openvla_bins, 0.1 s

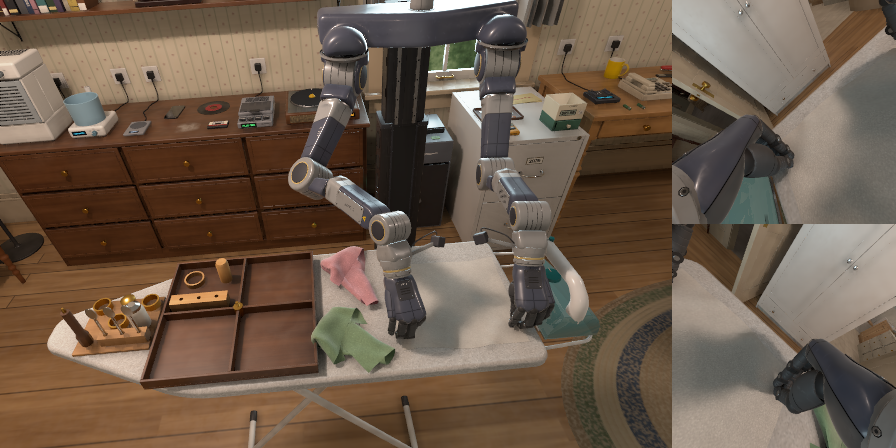R 163 235 889, 5 78 62, 22 60 -77, 0, tips 14 35 124, 21 43 123, 4 46 124, -13 47 122, -27 49 109. L 398 216 893, 4 78 62, 6 -62 78, 0, tips 14 -42 126, 21 -50 126, 4 -47 126, -12 -47 122, -27 -49 109. Base. Camera 1649, -5 -77 -64

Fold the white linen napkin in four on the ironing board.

128 128 128 128 128 128 0 128 128 128 128 128 128 128 128 128 128 128 128 128 128 128 128 128 128 128 128 128 0 128 128 128 128 128 128 128 128 128 128 128 128 128 128 128 128 128 128
